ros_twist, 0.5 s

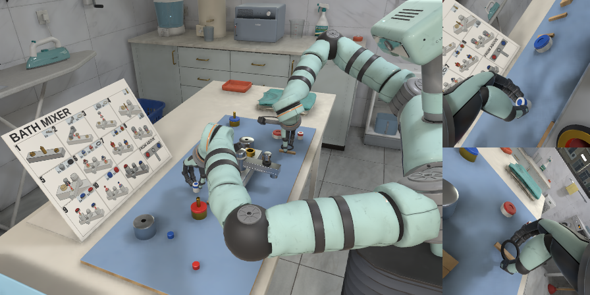R 454 -199 42, 0 0 -100, 0 -100 0, 37, tips 13 13 104, 20 63 105, 5 63 105. L 642 98 39, 0 0 -100, -95 30 0, 14, tips 13 -26 104, 20 -53 105, 6 -53 105. Base. Camera 264 759 587, 36 -79 -50, -92 -40 -3

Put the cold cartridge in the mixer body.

right_twist: {linear: {x: 0.000, y: 0.000, z: 0.000}, angular: {x: 0.00, y: 0.00, z: 0.00}}
right_gripper: {position: 0.022}
right_thumb: {thumb_x: 0.000, thumb_y: 0.000, thumb_z: 0.000}
right_index: {index_x: 0.000, index_y: 0.000, index_z: 0.000}
right_middle: {middle_x: 0.000, middle_y: 0.000, middle_z: 0.000}
left_twist: {linear: {x: -0.001, y: 0.016, z: 0.067}, angular: {x: 0.00, y: 0.00, z: 0.03}}
left_gripper: {position: 0.000}
left_thumb: {thumb_x: 0.000, thumb_y: 0.000, thumb_z: 0.000}
left_index: {index_x: -0.002, index_y: 0.004, index_z: -0.001}
left_middle: {middle_x: 0.000, middle_y: 0.003, middle_z: 0.001}
cmd_vel: {linear: {x: 0.000, y: 0.000}, angular: {z: 0.000}}
